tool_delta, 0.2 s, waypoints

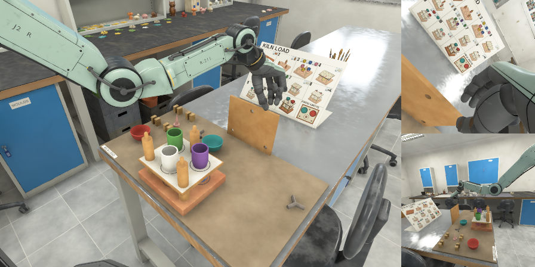R 234 421 741, 24 94 -24, 71 1 71, 28, tips 19 33 148, 31 79 150, 8 80 150, -13 49 80. Base. Camera 645, 0 60 80, 100 0 0

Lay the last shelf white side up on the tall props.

R501500504499500500501t500500500m501500500r500500500 B500500500
